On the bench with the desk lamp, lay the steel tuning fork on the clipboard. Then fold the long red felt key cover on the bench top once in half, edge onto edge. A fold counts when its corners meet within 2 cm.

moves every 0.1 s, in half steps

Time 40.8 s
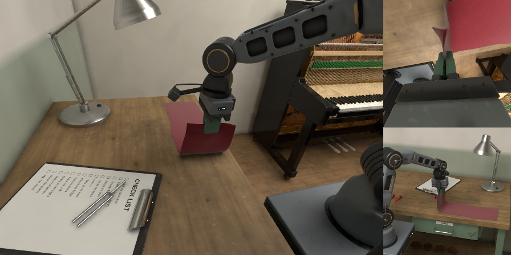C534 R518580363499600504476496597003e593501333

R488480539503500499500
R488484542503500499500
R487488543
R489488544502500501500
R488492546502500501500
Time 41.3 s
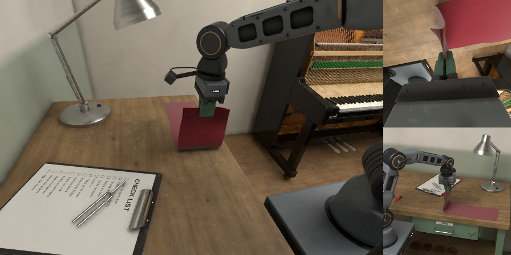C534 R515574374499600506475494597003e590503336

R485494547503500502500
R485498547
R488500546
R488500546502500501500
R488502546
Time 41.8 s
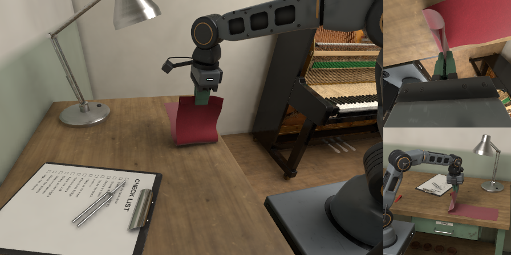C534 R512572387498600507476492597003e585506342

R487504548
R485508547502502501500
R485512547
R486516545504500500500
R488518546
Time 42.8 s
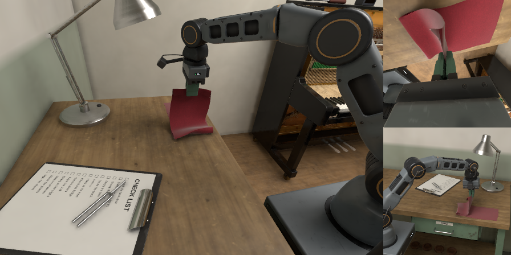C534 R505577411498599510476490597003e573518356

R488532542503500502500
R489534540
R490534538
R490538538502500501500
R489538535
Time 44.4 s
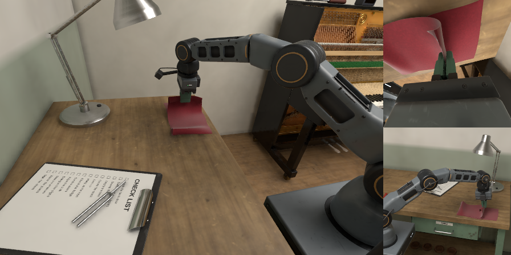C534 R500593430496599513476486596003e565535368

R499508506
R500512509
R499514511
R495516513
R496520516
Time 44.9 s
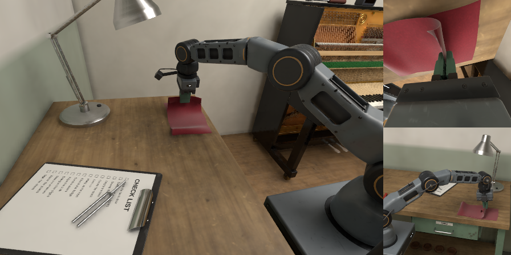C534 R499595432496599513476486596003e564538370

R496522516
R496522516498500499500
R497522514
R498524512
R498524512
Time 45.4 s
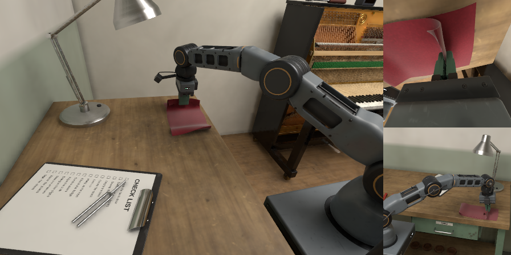C534 R498599436497599512476487596003e562545373

R497526510
R498524508
R497520505
R498518503
R499514502497500501500
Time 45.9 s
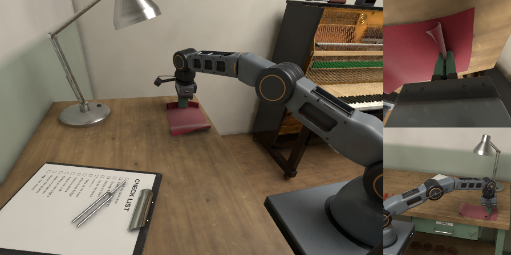C534 R497603438497599512476487596003e561550374

hold
R499508502500500500500
R500506500
hold
hold
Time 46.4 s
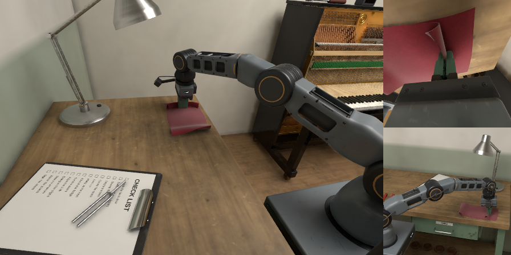C534 R497604438497599512476488596003e561551375

hold
R501506498500500500514
R502506497500500500515
R500504496
R501504494
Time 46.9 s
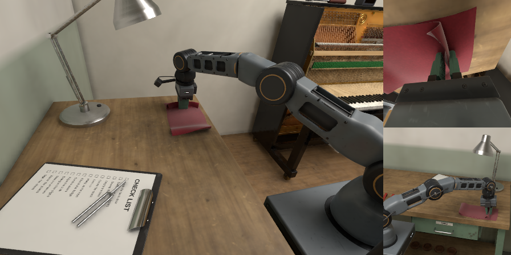C534 R497604437497599512476488596017e561549374

R501502494
R503502495
R502504497
hold
hold
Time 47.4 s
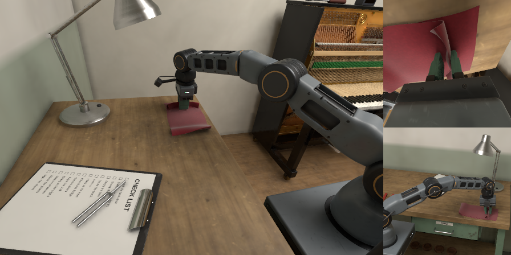C534 R498603436497599512476488596018e562547373

hold
R501504498500500500512
R501504494500500500526
R503504490
R503504490
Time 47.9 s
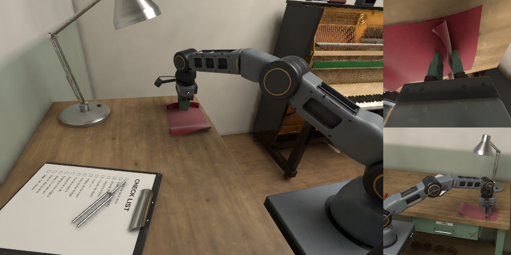C534 R498603435497599512476488596026e562545373

R503504490
R503502490
hold
hold
R500506500
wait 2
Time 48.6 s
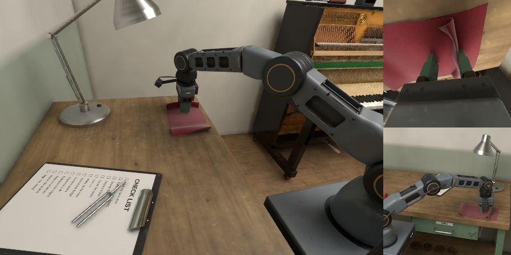C534 R499602433497599512476488596044e563542371

hold
R500504504
R497504510
R496506516
R496506520
R494504524
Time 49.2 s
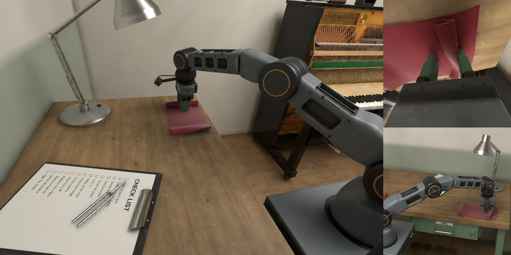C534 R498602436497599512476488596044e562547373

R495506522
hold
hold
R500504500
hold
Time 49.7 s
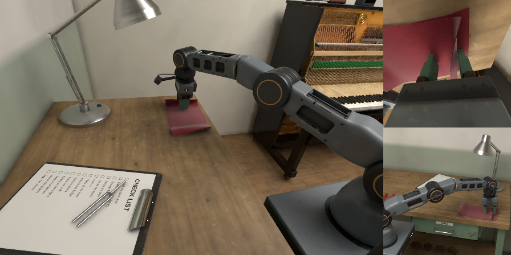C534 R497602439497599512476488596044e561553376

hold
hold
hold
hold
hold
R500504500500500500540
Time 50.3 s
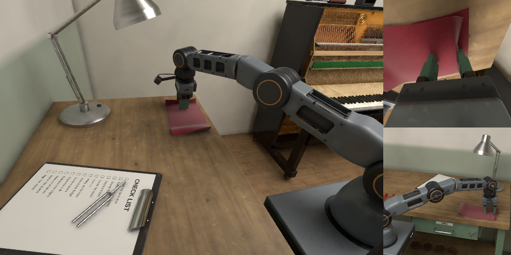C534 R497602439497599512476488596044e561553376

R500502500500500500540
R500502500500500500540
R500500500500500500540
R500498500500500500540
R500496500500500500536
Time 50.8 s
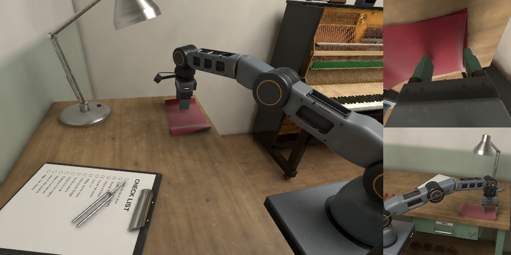C534 R497600439497599512476488596071e561553376

R500492500
R501488498
R502484497
R502480497
R502480497
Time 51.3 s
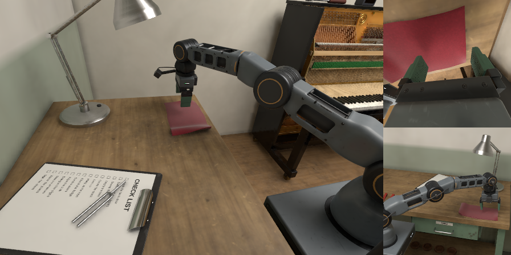C534 R497595439497599512476488596094e561552375

R503484495
R503492495
hold
hold
hold
R507502499
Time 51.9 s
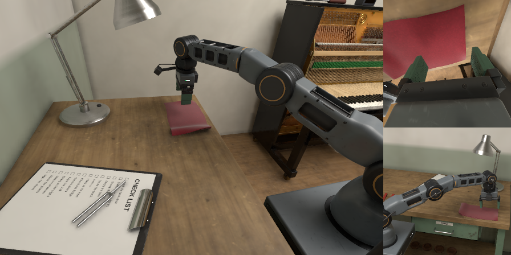C534 R498592438497599512476488596094e561550375

R517496498498500499500
R529490493
R537488491497500501500
R550482489496500500500
R557478488495500497500
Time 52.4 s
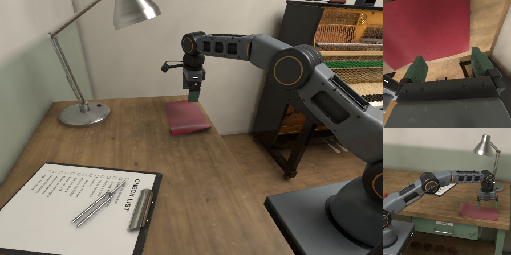C534 R506588436497599510476490597094e567536372

R562476484495500497500
R563476485
R562478484496500500500
R560478483494500499500
R561478481495500497500
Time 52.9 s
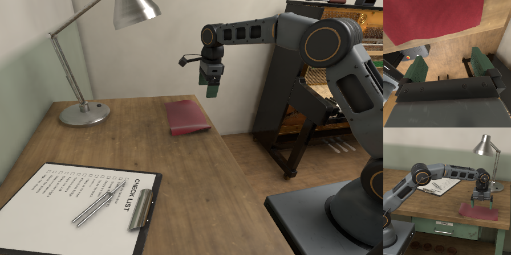C534 R522581432498600505476494597094e579521366

R561478481495500497500
R563480482495500497500
R560482483495500497500
R553486484
R543488485497500498500
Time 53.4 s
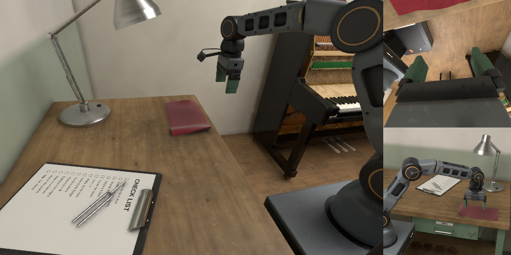C534 R538574427499600502476498597094e588511360

R534492489
R523496492
R512502495498500499500
hold
hold
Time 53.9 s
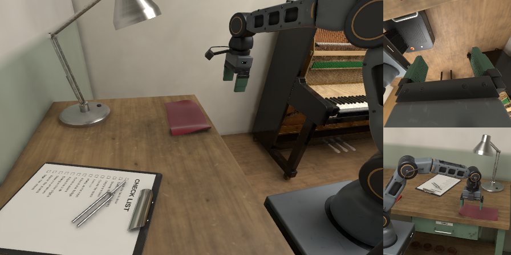C534 R543572425500600500476500597094e592509357

hold
hold
hold
hold
hold
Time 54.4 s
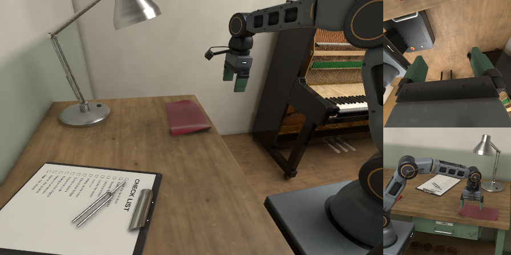C534 R543572425500600500476500597094e592509357

hold
hold
hold
hold
hold
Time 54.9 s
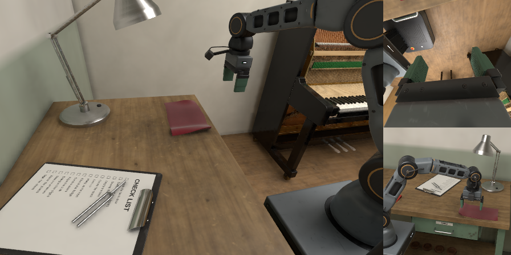C534 R543572425500600500476500597094e592509357

done
